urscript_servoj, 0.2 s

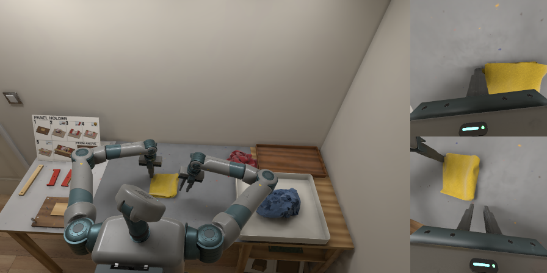R joints 79 41 -80 124 -93 79 -100, 494 -91 93, 0 31 -95, 3 -95 -31, 30. L joints 86 26 -98 92 -96 85 69, 632 129 14, 0 9 -100, 4 -100 -9, 0. Torso joints 650. Base. Camera -354 -232 1349, 71 2 -70, 5 -100 2
servoj([1.3754, 0.7165, -1.3945, 2.1622, -1.6304, 1.3805, -1.7502]) # right
rq_move(195) # right
servoj([1.4999, 0.4541, -1.7090, 1.6107, -1.6813, 1.4844, 1.2125]) # left
rq_move(255) # left
set_torso([0.650])
set_base([0.000, 0.000, 0.0000])

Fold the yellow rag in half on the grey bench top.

servoj([1.4959, 0.4403, -1.7079, 1.5821, -1.6844, 1.4784, 1.1994]) # left
